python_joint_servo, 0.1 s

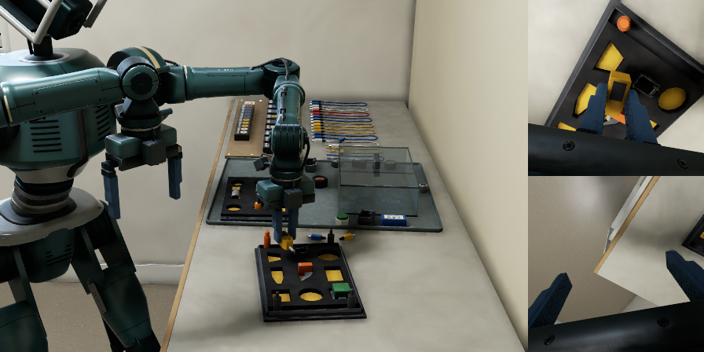R joints 111 22 -92 87 -71 97 -114, 465 -64 269, 0 0 -100, 0 100 0, 110. L joints 92 61 -100 106 89 -81 26, 439 291 79, -1 -1 -100, 33 94 -1, 21. Torso joints 357. Base. Camera 1443 -708 772, -68 63 -37, 68 73 0
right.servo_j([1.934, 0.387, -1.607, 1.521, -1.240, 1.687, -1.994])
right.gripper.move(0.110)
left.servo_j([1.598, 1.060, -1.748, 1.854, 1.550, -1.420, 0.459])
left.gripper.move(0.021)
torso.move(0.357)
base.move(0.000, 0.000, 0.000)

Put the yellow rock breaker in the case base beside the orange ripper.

right.servo_j([1.935, 0.386, -1.606, 1.519, -1.238, 1.689, -1.994])
left.servo_j([1.600, 0.934, -1.759, 1.791, 1.552, -1.400, 0.251])
left.gripper.move(0.000)
torso.move(0.356)
